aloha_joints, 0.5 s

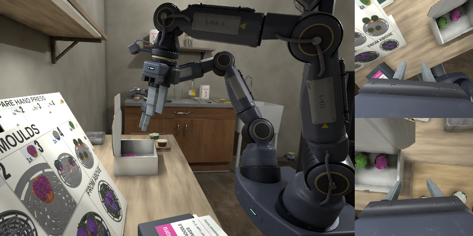R joints 6 23 -6 79 -12 60 -21, 550 -347 118, 26 5 -97, 20 -98 0, 68. L joints -26 24 -2 66 -16 88 -7, 503 110 263, 15 -9 -99, -50 -87 0, 40. Torso joints 380. Base. Camera 515 718 346, -11 -98 -17, -99 11 3
[-0.456, 0.419, -0.039, 1.160, -0.283, 1.535, -0.118, 0.36, 0.106, 0.406, -0.103, 1.379, -0.216, 1.049, -0.362, 0.62, 0.380, 0.000, 0.000, 0.000]

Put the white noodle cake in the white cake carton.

[-0.457, 0.419, -0.039, 1.159, -0.284, 1.535, -0.118, 0.36, 0.321, 0.390, -0.090, 1.299, -0.118, 1.115, -0.706, 0.62, 0.380, 0.000, 0.000, 0.000]
